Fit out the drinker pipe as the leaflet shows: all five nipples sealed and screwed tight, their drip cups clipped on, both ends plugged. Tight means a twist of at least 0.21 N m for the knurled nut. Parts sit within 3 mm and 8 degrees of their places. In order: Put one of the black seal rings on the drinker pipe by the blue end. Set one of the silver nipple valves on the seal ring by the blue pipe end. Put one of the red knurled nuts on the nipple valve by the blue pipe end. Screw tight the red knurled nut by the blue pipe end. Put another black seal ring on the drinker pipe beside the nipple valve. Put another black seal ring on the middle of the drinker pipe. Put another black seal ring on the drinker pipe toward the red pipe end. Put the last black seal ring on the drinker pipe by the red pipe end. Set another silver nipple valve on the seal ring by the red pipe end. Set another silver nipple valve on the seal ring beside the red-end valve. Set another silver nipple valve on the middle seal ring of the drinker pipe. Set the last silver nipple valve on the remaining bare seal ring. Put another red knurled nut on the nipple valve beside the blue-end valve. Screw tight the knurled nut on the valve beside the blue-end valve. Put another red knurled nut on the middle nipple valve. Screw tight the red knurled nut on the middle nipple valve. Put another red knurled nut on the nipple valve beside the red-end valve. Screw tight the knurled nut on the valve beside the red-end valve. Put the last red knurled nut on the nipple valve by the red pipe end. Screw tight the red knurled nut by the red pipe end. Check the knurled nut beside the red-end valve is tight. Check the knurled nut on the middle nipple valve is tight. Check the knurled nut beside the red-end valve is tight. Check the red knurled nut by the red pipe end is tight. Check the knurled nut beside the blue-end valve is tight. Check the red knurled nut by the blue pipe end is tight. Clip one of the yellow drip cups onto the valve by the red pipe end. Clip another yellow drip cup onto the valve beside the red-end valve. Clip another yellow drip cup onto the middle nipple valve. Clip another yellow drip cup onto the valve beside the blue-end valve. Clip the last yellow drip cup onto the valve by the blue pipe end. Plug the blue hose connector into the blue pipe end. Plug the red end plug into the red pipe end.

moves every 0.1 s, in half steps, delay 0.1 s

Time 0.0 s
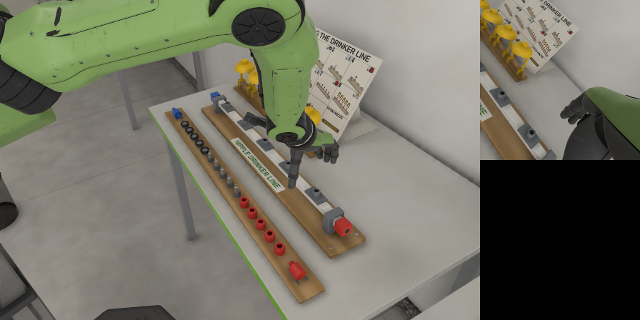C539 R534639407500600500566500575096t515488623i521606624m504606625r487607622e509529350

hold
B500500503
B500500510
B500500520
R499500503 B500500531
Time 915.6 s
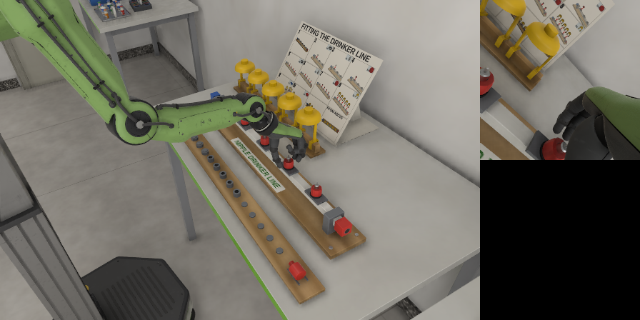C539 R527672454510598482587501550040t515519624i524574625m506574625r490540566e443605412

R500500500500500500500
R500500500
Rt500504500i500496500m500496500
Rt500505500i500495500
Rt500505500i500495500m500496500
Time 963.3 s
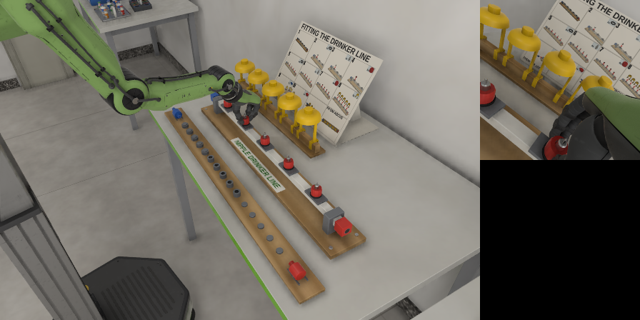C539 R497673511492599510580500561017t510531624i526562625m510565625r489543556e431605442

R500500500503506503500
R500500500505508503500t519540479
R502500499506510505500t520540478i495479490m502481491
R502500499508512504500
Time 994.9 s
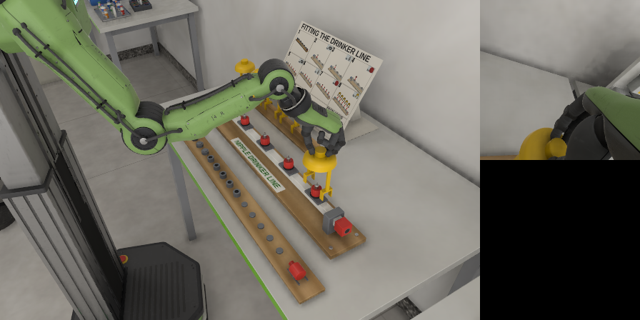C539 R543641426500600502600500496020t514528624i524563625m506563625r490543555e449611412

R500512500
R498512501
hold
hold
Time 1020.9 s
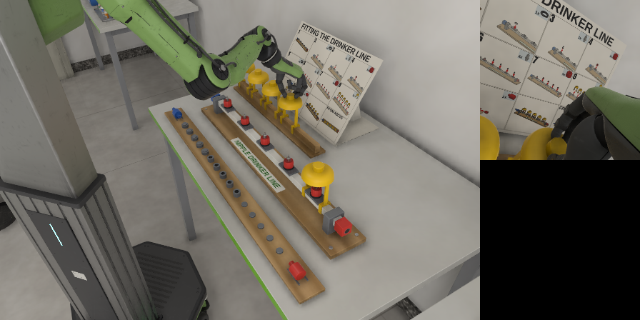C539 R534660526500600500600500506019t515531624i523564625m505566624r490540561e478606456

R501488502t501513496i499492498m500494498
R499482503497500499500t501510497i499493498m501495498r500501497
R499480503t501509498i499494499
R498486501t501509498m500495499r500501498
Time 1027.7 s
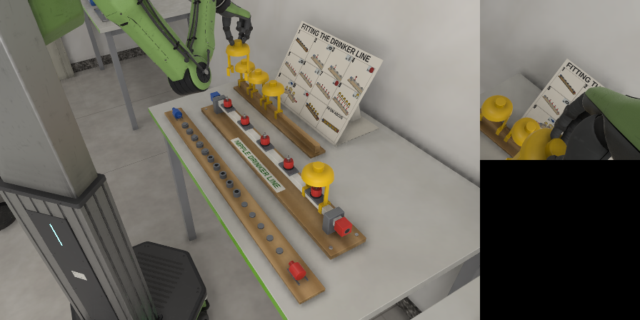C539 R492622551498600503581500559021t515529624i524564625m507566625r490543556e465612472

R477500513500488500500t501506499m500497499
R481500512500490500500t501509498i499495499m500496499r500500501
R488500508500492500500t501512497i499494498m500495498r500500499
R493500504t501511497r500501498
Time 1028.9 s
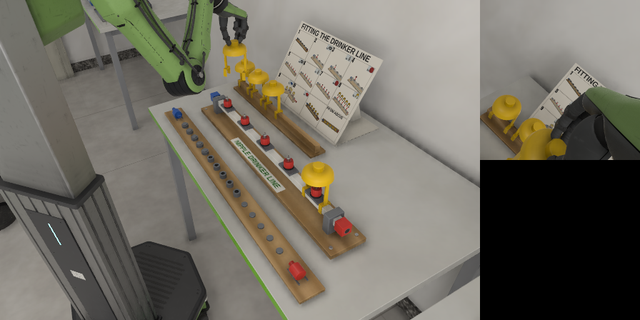C539 R491622549498600502577500563022t515529625i523564626m507566626r490542557e461614473

Rt501503499r500499504 B500500442
R501500497500502500500r500499503 B500500433
Rt501506499i499497500m499497499 B500500426
Rt501509498i499495499m499495498r500501499 B500500421
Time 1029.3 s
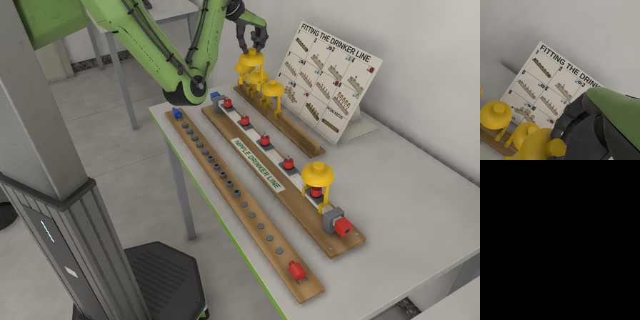C539 R506622529498600503587500549022t516528624i524564625m507566626r490541561e463614460

Rt501510498r500500497 B500500419
Rt500508498r500500497 B500500418
Rt500507498i500496499m500497499r500501497 B500500419
Rt500506498i500497499m500498499 B500500421
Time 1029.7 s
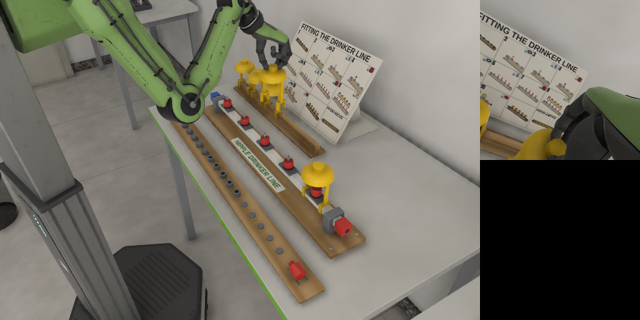C539 R520622498499600503596500527021t516529624i524564625m506565625r490541559e463614441

Rt500505499r500501500 B500500426
Rr500500501 B500500434
Rt500508498i499496499m500496499 B500500442
Rt500510498i499495499r500500499 B500500452
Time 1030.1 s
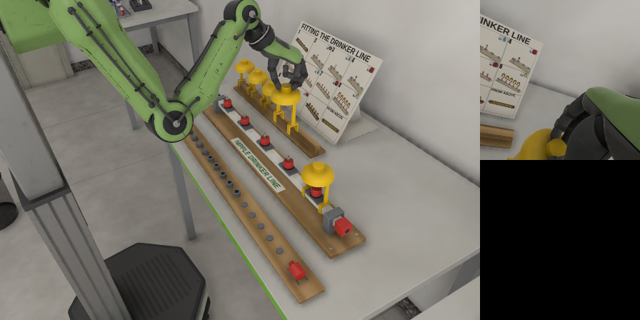C539 R527622469500600503600500507021t515529624i524563625m506566625r490542558e458614425

Rt501509498 B500500464
R501498502t501508498r500501498 B500500476
Rt501505499i499497499m501498499r500500499 B500500488
R499500504500498500500t500504499r500500501
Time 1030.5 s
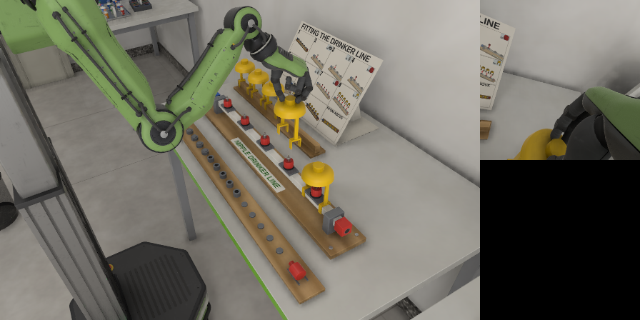C539 R527622455500600504600500498021t515529624i524563626m506566625r490543556e455614416

Rt500503499i500498499m500499499r500499503
Rt500504499r500499503
Rt500506499m500498500
Rt501510498i499495499m500496499
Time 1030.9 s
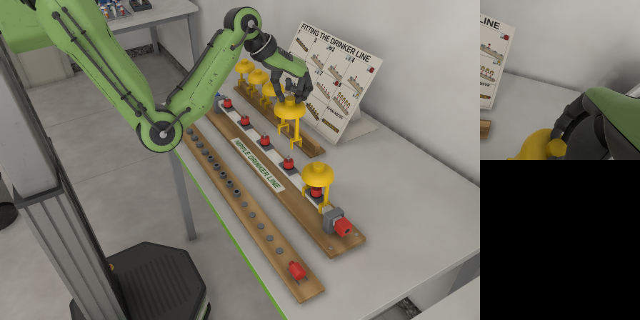C539 R527622456500600503600500498022t515528624i524564625m506566625r490542559e454614416

Rt501512497i499493498m500494498r500501498
Rt501510497i499494498
Rt501508498i499495499m500496499r500501498
Rt501507498i499496499r500500498
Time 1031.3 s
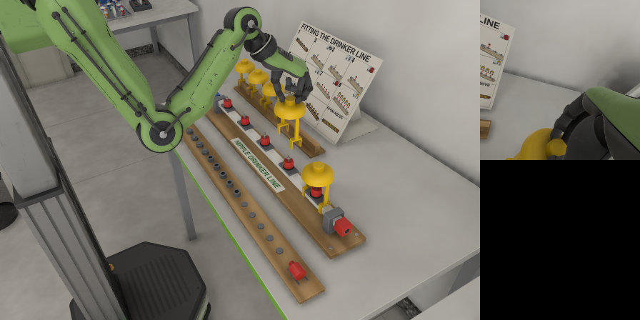C539 R527622456500600503600500498020t515529624i524563625m506566625r490543558e454614416

Rr500500499
R499506498t501506499i499496499m500497499
R497522497498498501500r500500501
R496540495497494499500i499497499
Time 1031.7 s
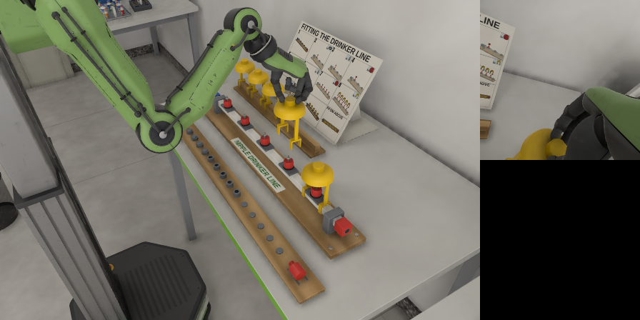C539 R527623455500600503600500498021t515529624i524563625m506566625r490543556e454614416

R495554497496488499500t500506498m500498499
R496562499496486499500t500505499m500499500r500499502
R501560502497490499500t500504499i500498499
R503554501t501507499i500496499m500497499
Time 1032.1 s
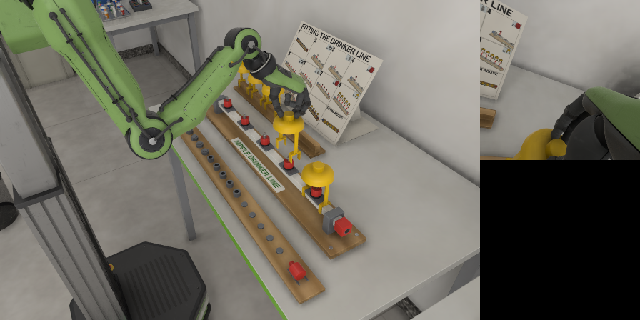C539 R527634455500600500600500506021t515529624i523564625m506566626r490542558e449616414

R502542499500498500500t501508498m500496498
R499530498r500501499
R499520498500500500500t501507498i499496499
R499514498m500497499
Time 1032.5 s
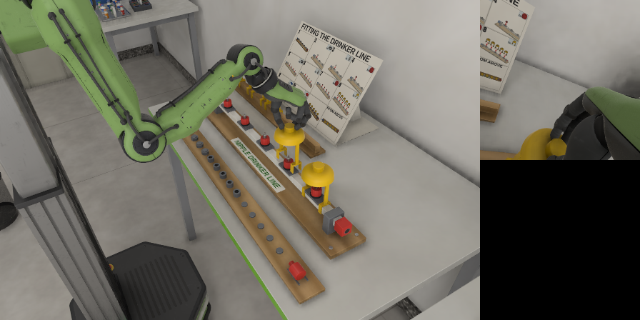C539 R527642454500600500600500508021t515529624i524563625m506566625r490542558e445617412

hold
Rt501509498i499495499m500496499r500500499
Rr500500498
hold
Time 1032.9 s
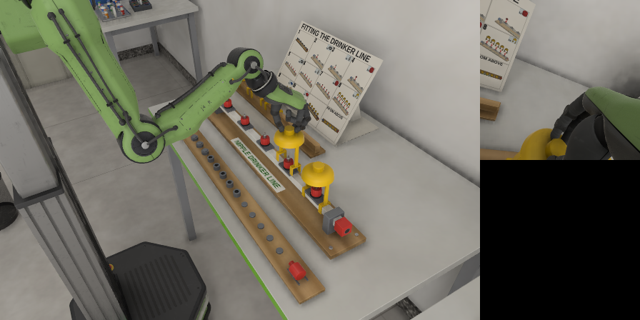C539 R527644454500600500600500508021t515529624i524563625m506566625r490543557e445617412

Rt501508498
Rt501506499i499496499m500498500
R501502502r500500501
R501504502502500499500t500505499i499497499r500500502
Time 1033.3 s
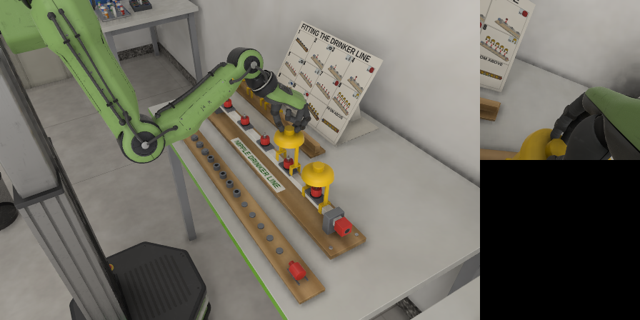C539 R527643454500600501600500508021t515529624i524563625m506566626r490543556e445617412

R499504503t500504499i500498499m500499499r500499502
R498504501t500503499r500499503
R500504500r500499503
R500506500t501505499m500497499
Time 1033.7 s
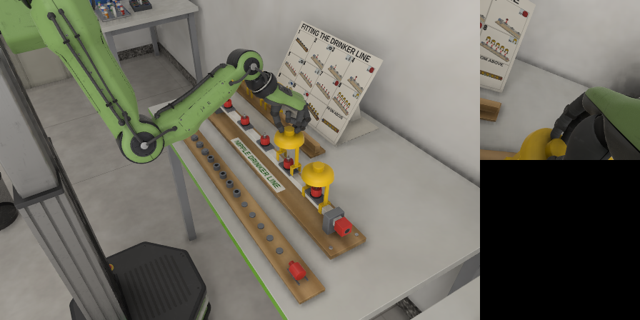C539 R527644454500600501600500508022t515528624i524564625m506566625r490542559e444617412

R501508502t501509498i499496499m500495498r499500500
R501508502t501513497i499494499m500494498r500501498
R502504499r500501497
Rt501511497
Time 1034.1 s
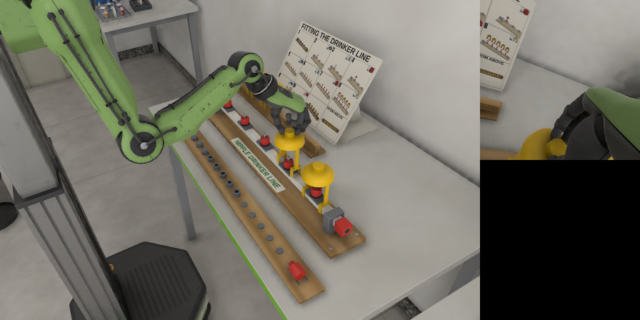C539 R527646455500600501600500508020t515530624i524563625m506566625r490542559e444617412

Rt501508498i499495499m500496499r500501498
Rt501506499i499496499m500497500
Rt500504499i499497499m500498500
Rt500503499i499498499m500499499r500499502
R498500501t500503499m500499499r500498503
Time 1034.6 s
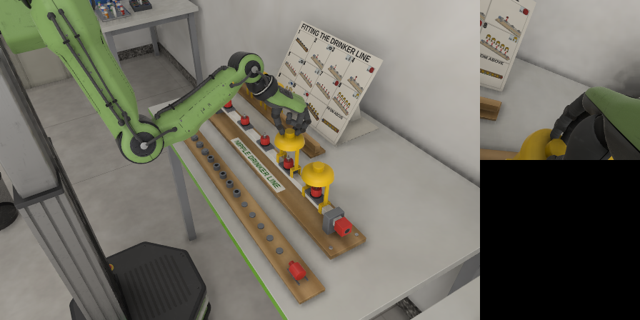C539 R527646454500600501600500508021t515529624i524563626m507566626r490543557e444617412

R498502501t501502500i500499500r500498504
Rt501505499i500497499m500497499
R500504500t501510498i499495499m500495499r500501500
R500504500t500509498i499496499m500496499r500501498
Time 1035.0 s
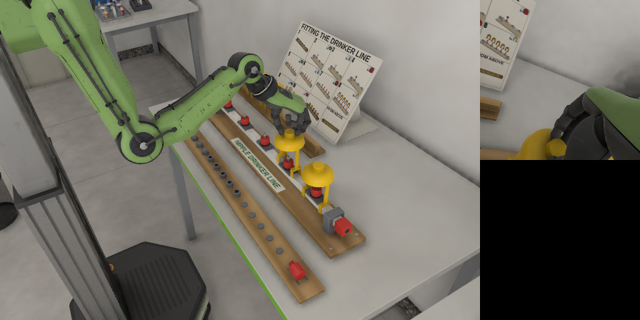C539 R527646454500600501600500508022t516528625i524564625m507566625r490541561e444617412

R498504501t500507498r500501497
Rt500505499i500497499m500498499
Rt500504499i500498499m500499499r500499500
Rt500504499r500499502
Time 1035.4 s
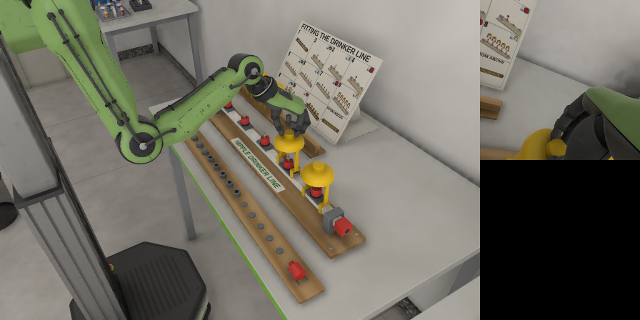C539 R527647454500600502600500508021t515529624i524563625m507566625r490542558e443617412

Rm500497499
R501504502t501507498i499496499m500496499
R501508502502500499500t501510498i499495499m500495499r500501499
R500512500t501511498r500501498
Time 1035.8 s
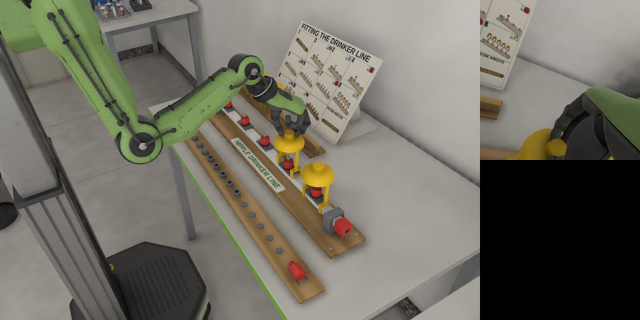C539 R527647455500600502600500508021t516529624i524563625m507566625r490541560e443617412

R500512500i499495499r500501497
R500512500t501508498i499496499m500497499
R500512500t501505498
R500512500t500504499i499497499m500498499r500500501
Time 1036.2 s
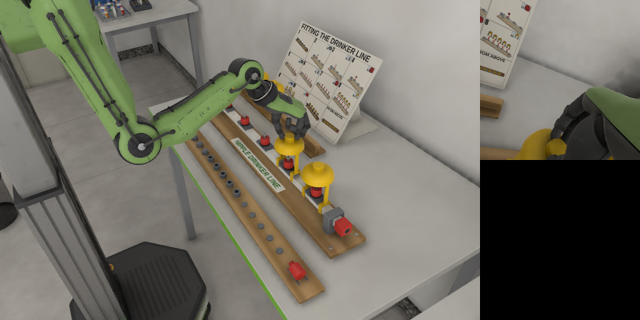C539 R527650455500600502600500508021t516529625i524564625m507566626r490542557e443618412

R501512502t500503499i499498499r500499502
R501512502500500500500t500504499r500499503
R502510499t501506498i500497499m500497499
R500508500500500500500t501509498i500496499m500496499
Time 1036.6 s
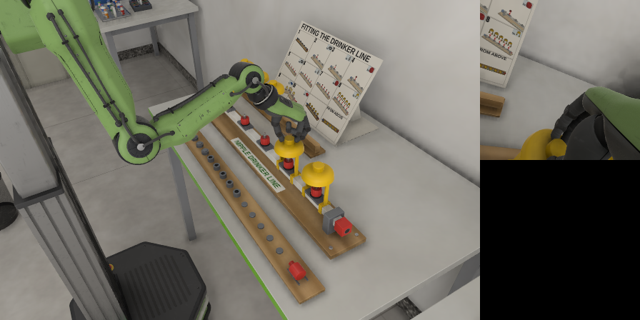C539 R527652455500600503600500508021t515528624i523564625m507566625r490541559e442618412

R499508498t501514497i499494499m499495499r500501498
R501510497t502518495i499493498m499493498
R501512497t502516496r500501497
Rt501513497i499495499m500495499
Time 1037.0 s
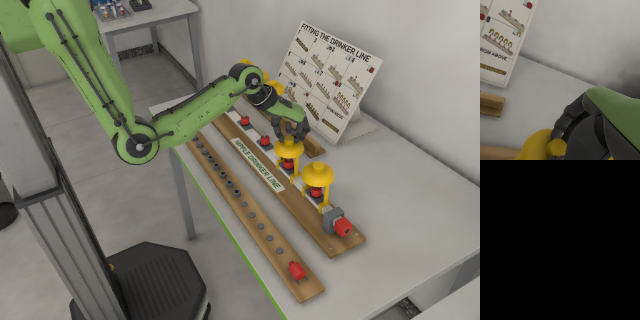C539 R527652455501600503600499508020t515529624i524562625m506565625r490542558e442618412

R501512497t501512497i499496499m500496499
Rt501510497m500497499
Rt501509498i499497499m500498499
Rt501508498
R501510497t501510498m500497499
R501508497t501514497i499495499m500495499
R501506497t501515496i499494499m500494499
R501504497
R501502497t501512497i500495499m500496499
R501500497t501509498i500496499m500497499
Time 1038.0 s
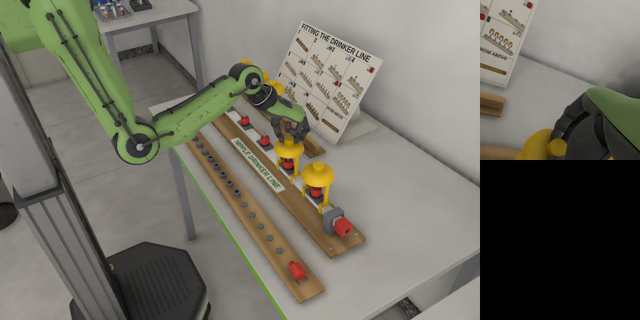C539 R527652455500600503600499508020t515529624i523563625m506565625r490543556e442618412

Rt501507498i500497499m500498499
Rt500505499i499498500m500499500
Rt500504499i499499500r500499502
Rr500499503
Rt500503499i500499499m500499499r500499503
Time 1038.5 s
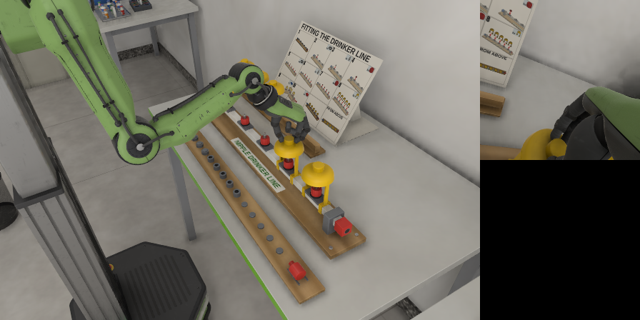C539 R527652455500600503600500508022t516528624i524563626m506566626r490542557e442618412

R501500497r500499503
R501498497t500504499r500499503
Rt500508498i499497499m500497499
Rt500513497i499495499m500495499r500501499
Rt500518495i499492498m500493498r500501497
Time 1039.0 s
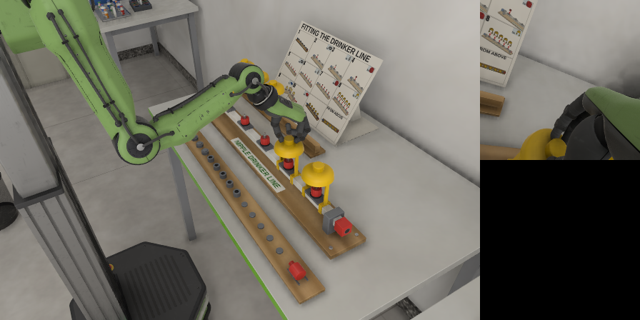C539 R527652455500600503600500508022t516528624i524564625m506566625r490541562e442618412

hold
Rt500513496i499494498m500495498r500500498
Rt500505499i499498499m500498499r500500501
Rt500499500i500501500m500501500
Rt500498500i500502500m500502500
Rt500497500i500503500m500503500
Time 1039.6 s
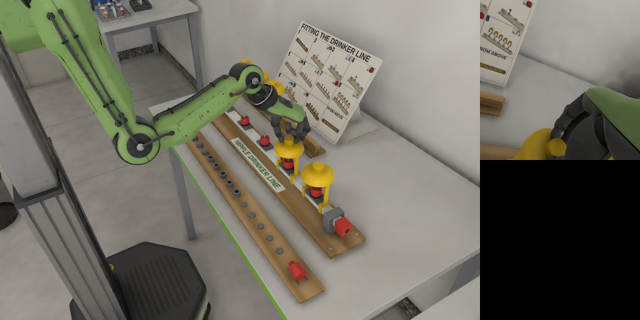C539 R527652454500600503600500508023t516527624i524564625m506566625r490542560e442618412

R500498500t500496500i500504500m500504500
Rt499491500i500511500m500509500r500499502
Rr500499504
Rt499495500r500499504
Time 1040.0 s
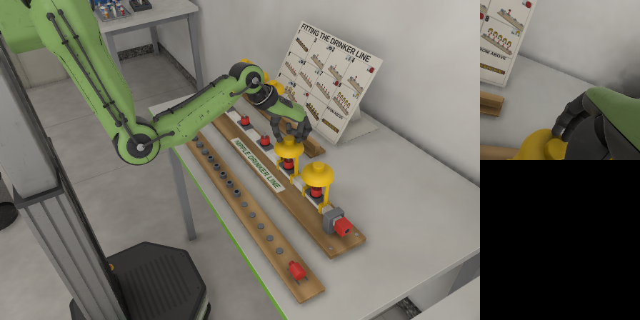C539 R527652454500600503600500508037t516521624i524573625m506573625r490541561e442618412

Rr500500503
Rr500500502
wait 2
R501488502
R500476500498500501500
